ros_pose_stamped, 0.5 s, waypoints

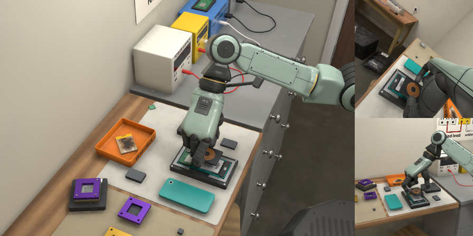R 561 162 40, 0 -1 -100, 26 96 -1, 26, tips 23 26 129, 22 87 131, 8 54 76, -13 52 67. Base. Camera 495 897 835, 13 -73 -68, -98 -18 0
pose: {position: {x: 0.5608, y: 0.1617, z: 0.0400}, orientation: {x: -0.133, y: -0.991, z: 0.004, w: 0.002}}
gripper: {position: 0.0257}
thumb: {thumb_x: 0.0226, thumb_y: 0.0259, thumb_z: 0.1293}
index: {index_x: 0.0223, index_y: 0.0872, index_z: 0.1307}
middle: {middle_x: 0.0082, middle_y: 0.0541, middle_z: 0.0760}
ring: {ring_x: -0.0135, ring_y: 0.0519, ring_z: 0.0673}
base: {forward: 0.0000, left: 0.0000, turn_left: 0.000}

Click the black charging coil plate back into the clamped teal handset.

pose: {position: {x: 0.5546, y: 0.1696, z: 0.0251}, orientation: {x: -0.131, y: -0.991, z: -0.002, w: 0.001}}
gripper: {position: 0.0103}
thumb: {thumb_x: 0.0232, thumb_y: 0.0417, thumb_z: 0.1236}
index: {index_x: 0.0244, index_y: 0.0732, index_z: 0.1257}
middle: {middle_x: 0.0082, middle_y: 0.0533, middle_z: 0.0757}
ring: {ring_x: -0.0134, ring_y: 0.0520, ring_z: 0.0673}
base: {forward: -0.0009, left: 0.0000, turn_left: 0.000}
